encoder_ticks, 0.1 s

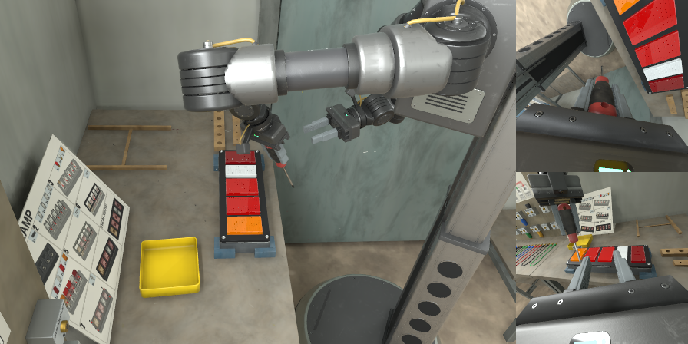R joints 29 29 -120 114 65 -18 18, 334 -15 200, 69 69 -21, 71 -71 0, 41. L joints 84 31 -115 111 -52 7 -121, 375 141 219, -31 -31 -90, 92 -34 -20, 32. Torso joints 945. Base. Camera 94 1015 967, 27 -70 -66, -91 -40 6
2374,2381,685,3351,2790,1849,2254,41,3000,2402,744,3311,1458,2131,670,32,945,0,0,2048

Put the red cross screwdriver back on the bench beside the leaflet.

2374,2382,685,3350,2789,1849,2256,41,2972,2364,757,3218,1489,2225,562,0,945,0,0,2048
